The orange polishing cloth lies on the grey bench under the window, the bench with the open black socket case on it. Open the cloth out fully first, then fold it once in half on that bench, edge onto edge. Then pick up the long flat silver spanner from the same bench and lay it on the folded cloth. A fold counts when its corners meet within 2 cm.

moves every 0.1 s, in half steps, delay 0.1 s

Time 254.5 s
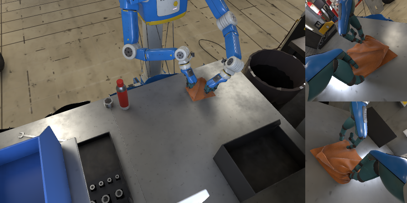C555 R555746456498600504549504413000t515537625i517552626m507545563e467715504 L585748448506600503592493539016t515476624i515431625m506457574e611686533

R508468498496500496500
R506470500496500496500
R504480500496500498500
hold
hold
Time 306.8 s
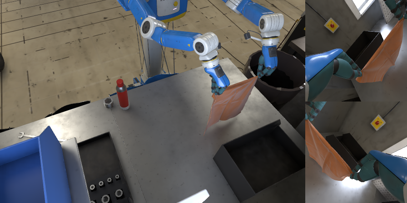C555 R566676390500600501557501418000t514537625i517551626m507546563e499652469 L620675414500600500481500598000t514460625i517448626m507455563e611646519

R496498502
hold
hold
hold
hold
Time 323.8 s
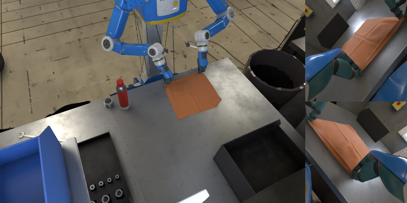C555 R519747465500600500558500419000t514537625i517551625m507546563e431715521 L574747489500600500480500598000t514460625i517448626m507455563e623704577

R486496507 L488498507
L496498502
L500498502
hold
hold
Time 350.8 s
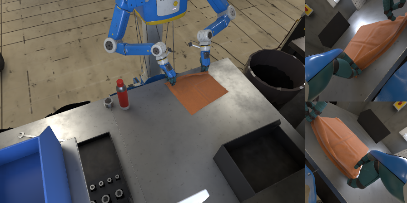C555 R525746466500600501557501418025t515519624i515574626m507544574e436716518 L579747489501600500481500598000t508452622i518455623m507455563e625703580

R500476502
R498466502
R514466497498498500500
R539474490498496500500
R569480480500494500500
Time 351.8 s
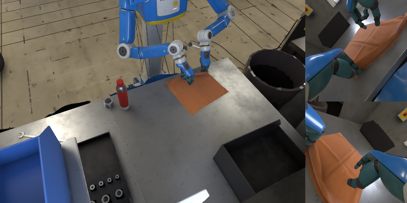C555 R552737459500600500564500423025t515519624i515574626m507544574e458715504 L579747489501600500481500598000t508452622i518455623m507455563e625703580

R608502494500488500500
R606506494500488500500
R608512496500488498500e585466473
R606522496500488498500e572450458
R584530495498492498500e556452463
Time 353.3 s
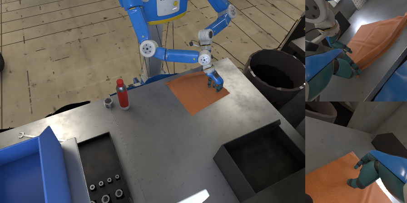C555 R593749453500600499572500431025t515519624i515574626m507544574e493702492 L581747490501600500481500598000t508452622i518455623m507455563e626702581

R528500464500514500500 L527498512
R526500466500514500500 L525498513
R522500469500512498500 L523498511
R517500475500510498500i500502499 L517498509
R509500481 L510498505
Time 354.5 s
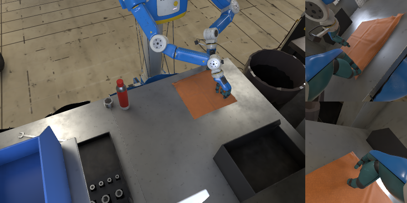C555 R601749442500600499562500421025t515519624i515574626m507544574e508693492 L589747494501600500481500598000t508452622i518455623m507455563e631698588

L496498498
hold
L498498500
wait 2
R498494500 Lt508485494i502514493
R498488500 Lt508495497i501504497m500500502
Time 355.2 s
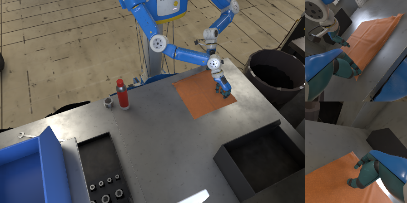C555 R601749442500600499562500421024t515520624i515574626m507544574e508693492 L589747494501600500481500598000t508452622i518455623m507455563e631698587

R498474500 Lt507514502i498484503m500501504
R492464502 Lt506523502i497473502m500501510
R472466508500502500500t500499500 Lt505525503i497476502m500500506
R447472515502506500500 L496494502t504520501i498481500m500500506
R425474518502508500500 L496490500
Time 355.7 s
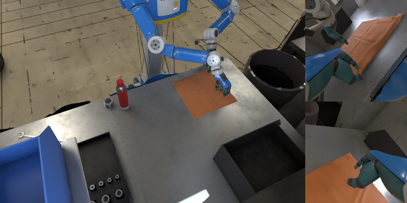C555 R598743443500600499561500421024t516520624i515574626m507544574e505694491 L589747494500600500481500598014t514473624i516432625m507456571e631698587

R411472521500510500500e415528485 L496486500t501505500
R405474526500510500500e411524485 L496480500m500501502
R406480530502510500500e416526497 L498478500500498500500
R406488532502510500500 L502480502500492500500
R406492534500510502500 L506484502500486500500
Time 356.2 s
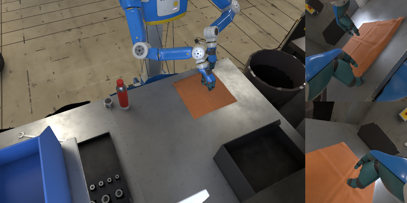C555 R575737449501600500554500416025t515519624i515574626m507544574e483702488 L589744493500600500479500598024t515481624i515426625m507457574e632697587

R406496536500508502500 L508488502500478502500
R406498538502508500500 L510488499500476502500
R406500536502510500500 L508488500500480500500
R406502538500510502500 L506490500500486498500
R408506538500510502500 L502494500500492500500
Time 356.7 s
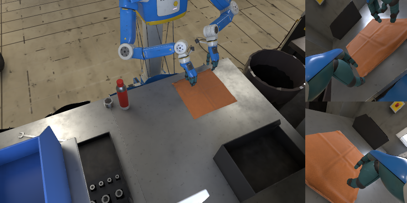C555 R551737458501600500547500412025t515519624i515574626m507544574e461709495 L592741493499600500463499593024t515481624i515426625m507457574e630699586

R410510539500510502500e422506535
R432514532500510500500e440502530
R457518525500508500500
R481512513
hold
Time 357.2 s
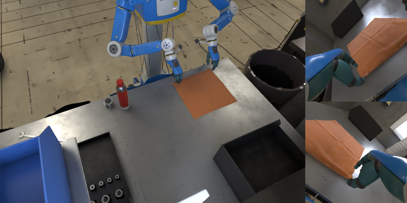C555 R534741466501600500540499408025t515519624i515574626m507544574e444711503 L592741493499600500460499592024t515481624i515426625m507457574e630700586

hold
hold
R498506506t500505500i500495500 L499504510498500498500t500494500i500504500
R499514510 L497512516
R498522508502500502500 L497520514t500495500
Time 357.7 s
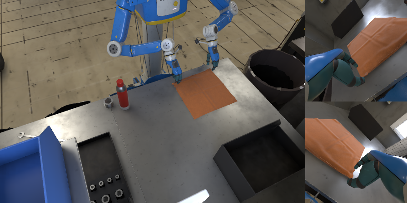C555 R534742467500600500540500408022t516521624i515572626m507544574e443712504 L592742494500600500460500592021t515479624i515427625m507457574e629700586

R498524504t500503499i501496499 L498522506
R500522502500500500500t500509498i501490498m500500498 L498522502t501489497i501510498m500500498
R500518500t500502500i500496500m499500500 L500518500t500496499i500503500m499500500
R500510500t500506499i500493499m500500498 L500512500t501489498i501510498m500500498
R498506502t499496501i499506501m500500502 L498506502t499506501i499496501m500500501
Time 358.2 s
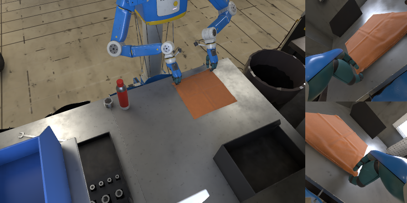C555 R534748467500600501540501408010t516528623i516564625m506544573e443713506 L592747495500600500461500592009t516469623i516435624m506457573e628701589

R498504502 L498504502
Rm500500502
Lt500504501
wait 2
R500500500t500505500i500496500 L500500500t500494500i500504500
R500502498 L502500498e506494492
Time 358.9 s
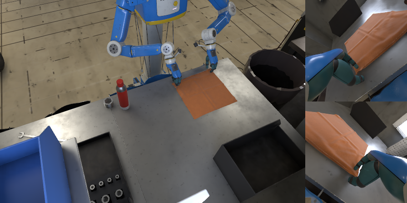C555 R534749467500600500540500408016t515525624i515568625m507544574e443713507 L592749495500600500461500592016t515476624i515432625m506457574e628702589

R502502496i500496500 L502502496e505494490
R502502494t500504500i500495500 L504502494t500495500i500504500e502498492
R502502494t500503500 L502502494t500495500i500504500e498502494
R502502494t500503500i500496500 L504502494e498500494
R502502494t500504500i500496500 L504502494t500494499i500504500e498500494
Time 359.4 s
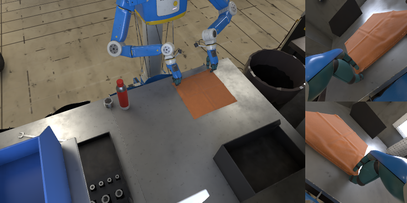C555 R534749466500600500540500408007t515531624i515562625m507544574e443713506 L592748494500600500461500592008t515470625i515437625m506457574e629701588

R502502494i500496500 L504502494t500494499i500504500e498502494
R502502496t500504500i500497500 L502502494e498502494
R502502496t500504500i500497500 L502502494t500496500i500504500e498502494
R502502496t500504500i500497501 L502500496t500497500e498500496
Rt500505500i500497501 Lt500497501i500503501
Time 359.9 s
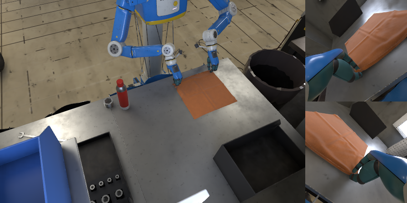C555 R535749464500600500540500408000t515535624i516556625m506544574e444713505 L593749492500600500460500592000t515464624i516444625m506457574e628701587

Rt500505500i501496500 L500502498t500496500i500503500
Rt500505500i501495499 Lt500496500i500504500
Rt500507499i501494498 Lt501493500i501505499
R500502500500500500500t500508499 L500502500
Rt501507498 Lt501492499i501506498
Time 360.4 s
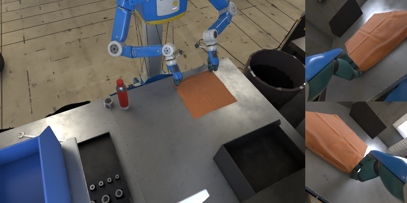C555 R535749464500600500540500408000t515538625i517553626m506544574e444713505 L593748492500600499461501592000t515461625i516447626m506457574e628701586

Rt501515495i502486495m500500497 Lt501493498i501505499
Rt502522491i504478491 Lt501485494i502513495m500500498
Rt503524490i505477490m500500497 Lt503478490i504521491m500500497
R500500498m500500497 L500500498502500498500t503475489i504524489m500500497
R500498498i505478490m500500497 L502498496m500500497
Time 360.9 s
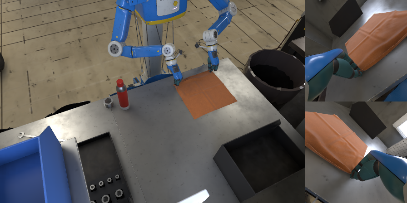C555 R535749464500600500539500408000t515539625i517551626m506544572e444713505 L593748492500600499461500592000t515461626i516447626m506457572e628701586

R502490494t503525490m500500497 L503490490i504522490m500500497
R503480490m500500497 L505480488m500500497
R505472486m500500497 L505472486m500500497
R507470484m500500497 L507470484m500500497
R507474486m500500497 L505472484m500500497
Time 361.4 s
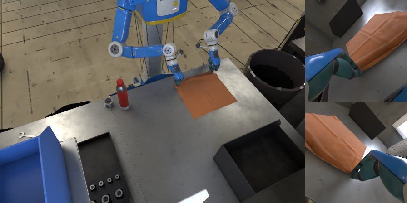C555 R536746461500600500540500408000t515539625i517551626m507544567e446712503 L595745489501600501461500592000t515461625i517448626m506457568e629700583

R505480488500502500500m500500497 L503480488m500500497
R502486494m500501498 L502488494
Rm500501498 Lm500499498
hold
hold
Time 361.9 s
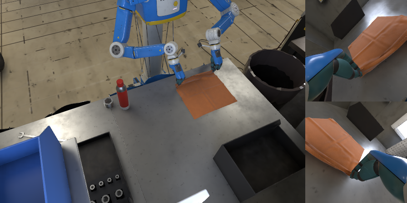C555 R538742459500600500539500408000t515539625i517551626m507545563e448711501 L596742486501600500461500592000t515461625i517448626m506456564e630699581

Lm500499499
hold
R498500500 L500498502
hold
hold
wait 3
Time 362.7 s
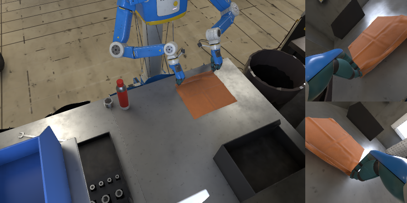C555 R537742459500600500539500408000t515539625i517551626m507545562e448711501 L596742486501600500461500592000t515461625i517448626m506455563e630699581

R503482490 L503482490
R511464477 L511466475
R516448465 L516452459500500502500
R520442459498498500500 L519444451
R521438455 L521442449
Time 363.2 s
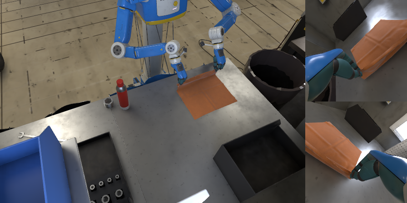C555 R540735453500600500539500408000t515539625i517551626m507545562e451709497 L598735480500600500461500592000t515461625i517448626m506455563e631697576

R521440453 L521442447
R521448447e533466456 L523446445
R523458443 L525454442
R526472434 L526470434e497472450
R528492434 L528488432
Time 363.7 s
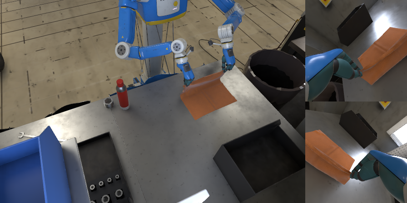C555 R546722439500600500540500408000t515539625i517551626m507545562e459701486 L605722465500600501461499592000t515461625i517448626m506455563e631690563

R528510432 L530506432
R526526438 L526524434
R524536440 L524536438
R523542445 L523542443
R521548449 L523548447
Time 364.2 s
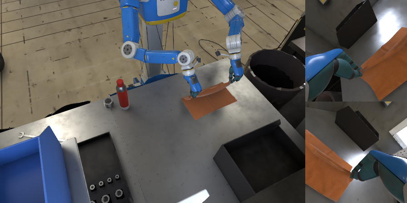C555 R554728422500600500540500408000t515539625i517551626m507545562e469696481 L612727448499600501461499592000t515461625i517448626m506455563e627687551

R519552453 L521552451
R517554455 L519556455
R517554457 L517556457
R514546467i504478490 L514546467
R509532479 L507534480
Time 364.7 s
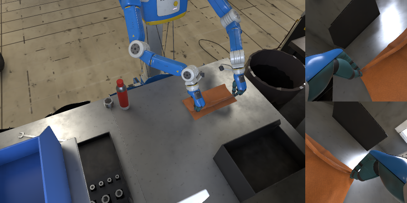C555 R559742409500600500539500408000t515539625i517551626m507545562e480694480 L618742434499600501461499592000t515461625i517448626m506455563e618687541

R502516494 L502516492
L498502500
R498496504
hold
hold
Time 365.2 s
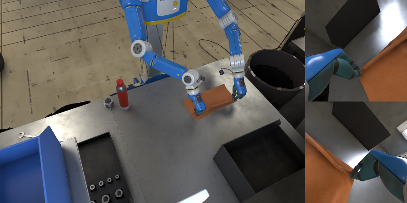C555 R560745407500600499540499408000t515539625i517551626m507545562e483693481 L619745433500600501461499592000t515461625i517448626m506455563e615688538

L500498502
hold
hold
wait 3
R500502500502500500500 L502500498
R500508498 L504504496498500500500
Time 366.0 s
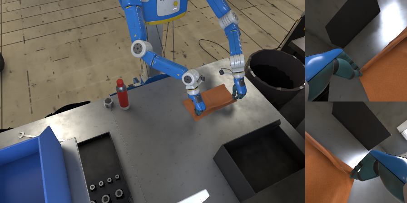C555 R560745407500600499540500408000t515539625i517551626m507545562e483693481 L619745433500600501461499592000t515461625i517448626m506455563e615688539

R500508498 L504506496
R500506498 L502506498
hold
hold
L498498502
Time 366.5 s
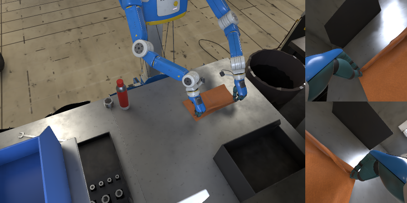C555 R560747406500600500540500408000t515539625i517551626m507545562e485692481 L620747431500600500461500592000t515461625i517448626m506455563e614688537

hold
hold
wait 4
R500496500t502524490 L498494502t502475490
R500496498t502514494i502489495m500499503 L498494500500500498500t502485494i502511495m500501503
R500496498t501498498i499508500m500499506 L500494498t500502498i499495499m500501506
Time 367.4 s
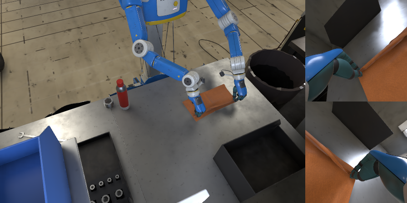C555 R560747406500600500539500408000t515539625i517551626m507545562e485692481 L620747431500600500461500592000t515461625i517448626m506455563e614688537

R500496498498500498500t500487499i498519501m500497509 L500496496t500513499i498483500m500501510
R502496496t499485499i497518499m500499508 L502496496498500498500t500516499i498483499m500501509
R502498496496500498500i498514499m500500503 L502496496i498485500
R502496496t500494500i499504499m500500502 L502498498498500500500t500506500i499495500m500500502
R500496498t500499500m500500502 L502496498496500500500
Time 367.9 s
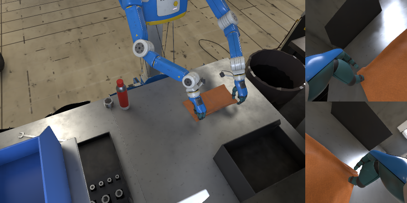C555 R561747404501600498540498408016t515525624i515569625m507543572e485692480 L620747430501600499461501592017t515475624i515431625m507457574e613687536

R500496496498500500500 L502496496
R502496498496500498500m500501502 L502496496498500498500i500501500
R502494498 L500494498498500498500
R500496498 L498496498
L498496500
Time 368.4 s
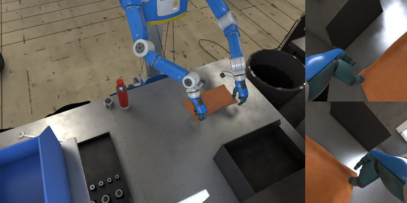C555 R562747403502600497539496408017t515525624i515570625m507543574e486692480 L621747428502600497461504592017t515476624i515431625m507457574e613687536

hold
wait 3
R498494502 L500496504
hold
hold
L498496502
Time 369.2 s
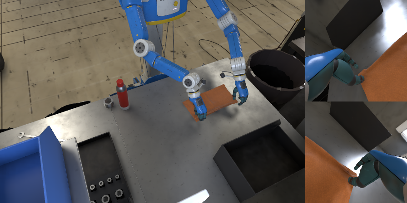C555 R562747403502600497539496408017t515525624i515569625m507543574e486691480 L621747428502600497461504592017t515476624i515431625m507457574e613687536

hold
R498496502498500500500 L498494502498500500500
R494498498494500498500 L498492502
R490500493492500496500 L498490502
R489498489490502495500 L498480502
R493498484488502495500 L498470504
R497498484486500495500 L500464508498502500500
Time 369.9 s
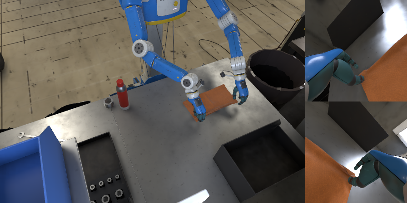C555 R560747401504600491539491408017t515525624i515569625m507543574e484693481 L621745428502600496461505592017t515476624i515431625m507457574e613687536

R503496488486500495500 L501462510500504500500
R505496490488500495500 L501460514500506500500
R505496490488500495500 L501458516502506500500e525484509
R503496490490500495500 L499462520
R503496490492500496500 L499460520502504500500
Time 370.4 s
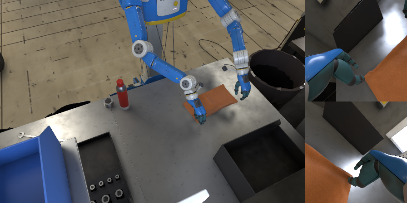C555 R561747396508598480538478410017t515525624i515569625m507543574e484694482 L621736430502600496464505593017t515476624i515431625m507457574e619685539

R502494492494500498500 L497462520502506502500
R502492496 L499466520502506502500
R500482500500500500500 L499470522502504502500
R498472504504500502500 L499470520502504500500
R496462508510500503500 L497472520504506502500
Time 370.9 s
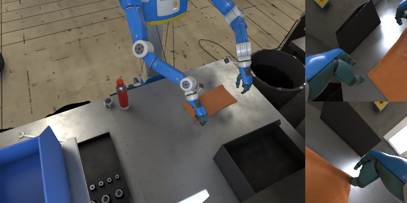C555 R562746394510597476538474411017t515525624i515569625m507543574e485694482 L621727435501600497468503595017t515476624i515431625m507457574e624683543

R497460514514500505500 L497476516
R497464516514500505500e501476484 L499482512502502500500
R497474518514500505500 L497486510
R497484512
R498492506504500502500
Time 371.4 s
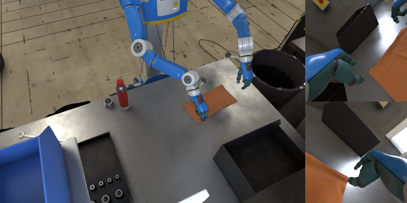C555 R562738397506599487538485409017t515525624i515569625m507543574e483690479 L621722439500600499471501596017t515476624i515431625m507457574e627681546

hold
hold
R488474509502500500500
R477448515504502502500
R465424518506504502500
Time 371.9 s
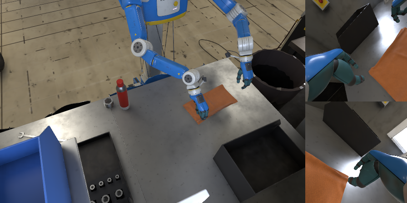C555 R561736398505599489538488408017t515525624i515569625m507543574e483690478 L621722439500600499471501596017t515476624i515431625m507457574e627681546

R459414520506506502500
R455408521506506504500
R455406521508506504500
R455408519508508502500
R453406517506508502500e473468480
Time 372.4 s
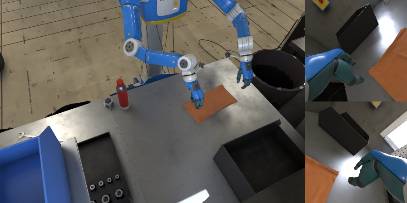C555 R551715403502600494534494406017t515525624i515569625m507543574e473687475 L621722439500600499471501596017t515476624i515431625m507457574e627681546

R451410517504508502500e473466480
R451410515504510502500
R451410515504510502500
R453410515504508502500
R463430514504506502500
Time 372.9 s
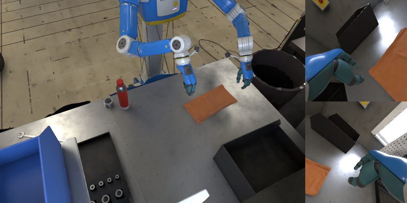C555 R539691407501600498527497404017t515525624i515569625m507543574e465679470 L621722439500600499471501596017t515476624i515431625m507457574e627681546

R473450510504506502500
R486474505
R494488502
hold
hold
